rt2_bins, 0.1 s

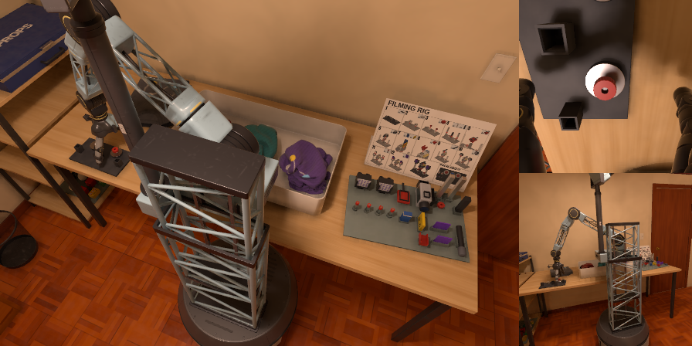R 202 655 59, -3 1 -100, 99 -11 -3, 152, tips 0 -93 176, 30 122 159, 0 91 178, -30 122 160. Base. Camera -507 -310 1181, 57 22 -79, 36 -93 0

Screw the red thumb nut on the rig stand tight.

0 128 128 126 128 128 128 0 128 128 128 128 128 128 128 128 128 128 128 128 128 128 128
